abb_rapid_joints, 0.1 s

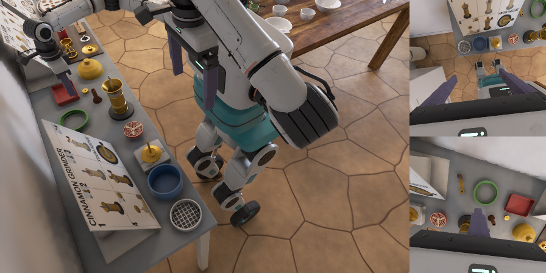R joints 102 52 -98 81 97 -93 22, 527 -351 181, 1 -1 -100, 11 -99 1, 0. L joints 138 34 -79 100 -39 115 -97, 271 139 465, 0 0 -100, 0 -100 0, 128. Torso joints 355. Base. Camera 501 545 896, -32 -50 -81, -84 54 0
T_ROB_R: MoveAbsJ [102.4,52.2,-98.0,80.7,96.6,-92.7,21.8], vmax, fine, tool0;
T_ROB_R: g_MoveTo 0.0;
T_ROB_L: MoveAbsJ [138.4,34.3,-78.6,100.3,-38.9,115.2,-97.5], vmax, fine, tool0;
T_ROB_L: g_MoveTo 128.0;
Set_torso [355.0];
Set_base [0.0,0.0,0.0];

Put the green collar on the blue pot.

T_ROB_R: MoveAbsJ [99.1,50.6,-98.2,72.9,95.7,-90.5,13.0], vmax, fine, tool0;
T_ROB_R: g_MoveTo 40.0;
Set_base [-0.2,0.0,0.0];
